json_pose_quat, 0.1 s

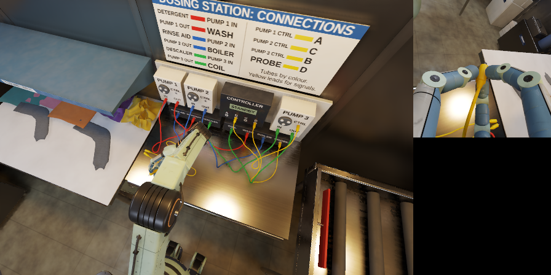R 357 176 1137, -71 54 -46, 53 83 16, 10, tips 0 -14 146, 12 6 145, -11 6 145. Base. Camera 199 -141 1909, 44 20 -88, 38 -93 -2
{"arm": {"position": [0.357, 0.176, 1.137], "rotation": [0.475, -0.196, -0.831, -0.211], "gripper": 0.010, "thumb": [0.000, -0.014, 0.146], "index": [0.012, 0.006, 0.145], "middle": [-0.011, 0.006, 0.145]}, "base": [0.000, 0.000, 0.000]}

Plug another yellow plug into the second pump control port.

{"arm": {"position": [0.356, 0.187, 1.162], "rotation": [0.492, -0.263, -0.794, -0.244], "gripper": 0.000, "thumb": [0.000, -0.011, 0.145], "index": [0.009, 0.004, 0.143], "middle": [-0.009, 0.005, 0.144]}}
